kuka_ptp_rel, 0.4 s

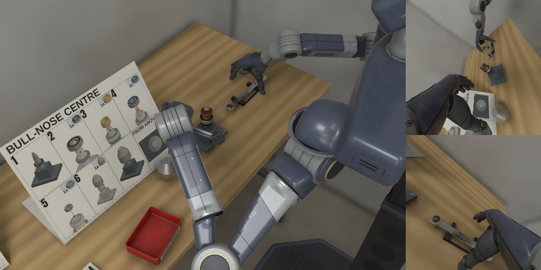R joints 60 53 -93 111 25 -75 50, 484 -184 48, 2 0 -100, 100 -1 2, 96, tips 15 -12 123, 23 106 124, 6 106 125, -11 40 72, -21 38 69. L joints 76 64 -71 114 87 -73 -40, 443 220 184, 29 0 -96, -40 91 -12, 84, tips 15 3 124, 21 -96 125, 4 -96 125, -12 -97 122, -27 -96 106. Torso joints 630. Base. Camera -100 815 1077, 41 -53 -75, -79 -61 0

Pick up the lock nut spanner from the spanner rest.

R: PTP_REL {A1 0.51, A2 -0.83, A3 -0.99, A4 -0.70, A5 -0.99, A6 1.09, A7 -0.14}
R: GRIP(85.7)
R: SET_thumb({thumb_x 0.2, thumb_y 9.6, thumb_z 0.9})
R: SET_index({index_x 1.6, index_y -13.1, index_z 1.0})
R: SET_middle({middle_x 0.6, middle_y -10.0, middle_z 0.0})
R: SET_ring({ring_x 0.2, ring_y 0.2, ring_z -1.0})
R: SET_little({little_x 0.7, little_y 0.8, little_z -1.3})
L: GRIP(83.9)
